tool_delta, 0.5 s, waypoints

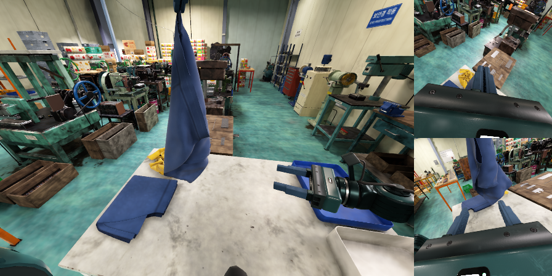R 211 307 279, -85 17 49, 50 0 87, 67. L -66 -94 447, -31 46 83, 94 0 35, 3. Base. Head 10 32. Camera 653, 0 53 85, 100 0 0

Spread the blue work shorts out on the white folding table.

R531505551506504500499 L500500500500500500498
